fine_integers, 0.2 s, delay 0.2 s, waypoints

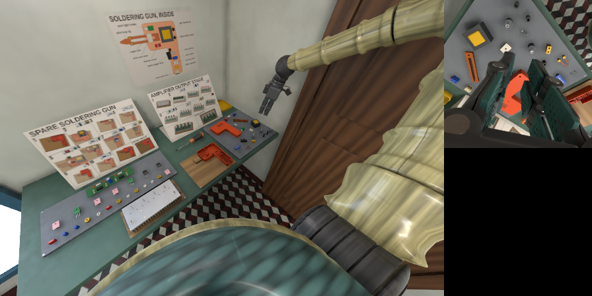R 654 -566 999, 14 14 -98, -70 71 1, 20. Base. Head -27 47. Camera 122 -39 1455, 61 -30 -73, -45 -89 0
65445,-56626,99880,-11183,27360,1194,1992,0,0,0,-4627,8187

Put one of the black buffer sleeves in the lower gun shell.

65409,-56485,90453,-10777,27643,1055,1992,1,0,1,-4603,8179
